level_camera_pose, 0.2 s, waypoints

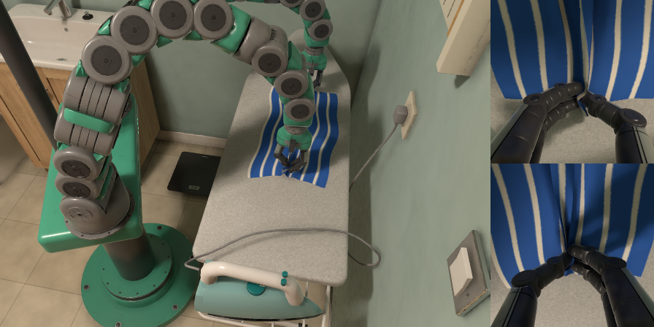R 131 821 708, 0 100 0, 97 0 -24, 0, tips 0 -8 146, 12 3 147, -12 4 147. L 220 821 1058, 0 100 0, -97 0 24, 0, tips 0 16 143, 12 5 144, -12 4 144. Camera 1721, 0 75 66, 100 0 0
R533705427500600500597500476000t500500500i500500500m500500500 L555705515500600500403500524000t500500500i500500500m500500500

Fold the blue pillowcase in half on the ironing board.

R534702427500600500597500476000t500515493i500490495m500488494 L556702514t500493497i500505497m500503498
